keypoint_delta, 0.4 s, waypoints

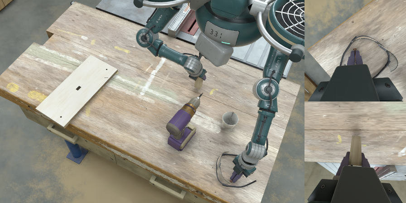R 220 1212 953, 29 87 41, -83 1 56, 31. L 328 1287 471, -15 98 -10, -56 0 83, 3. Camera 1300, -1 83 56, 100 1 0

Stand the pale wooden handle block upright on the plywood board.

R499499502474500517526499482 L499503503502500497497500504
